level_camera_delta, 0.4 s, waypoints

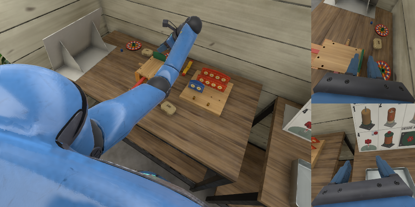R 609 469 122, 35 60 72, 90 -1 -44, 74. L 32 464 704, -58 72 38, 47 -8 88, 28. Base. Head 32 55. Camera 633, 0 82 57, 100 0 0

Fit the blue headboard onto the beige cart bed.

R467469609498463500462 L480491509526463469500 E500500
